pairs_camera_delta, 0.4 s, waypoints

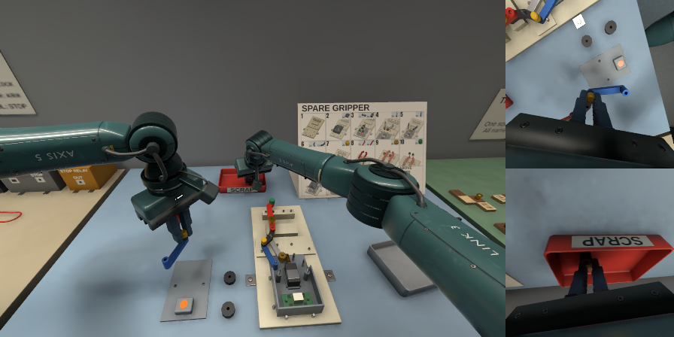R -11 36 723, -15 47 87, -95 17 -26, 11. L -141 129 412, 1 84 54, -61 43 -66, 12. Base. Camera 444, 0 -84 -54

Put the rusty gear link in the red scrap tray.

R: position x=+0 y=+1 z=+0 rotation rx=+0.2 ry=-0.2 rz=-0.1 grip=+15 | L: position x=+1 y=+0 z=+0 rotation rx=+0.3 ry=+0.2 rz=+0.4 grip=-12 | base forward=+0 left=+0 turn_left=+0.0
